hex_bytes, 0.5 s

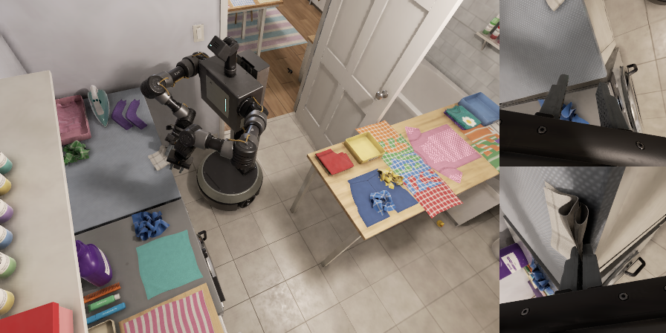R -356 1376 993, -42 65 -63, 37 76 54, 3. L -255 1205 779, -31 95 5, 93 31 -17, 38. Base. Camera 2238, 8 83 56, 100 -9 0

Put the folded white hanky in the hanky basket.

85666275261C80E892F83800800800800800800A7D800800800
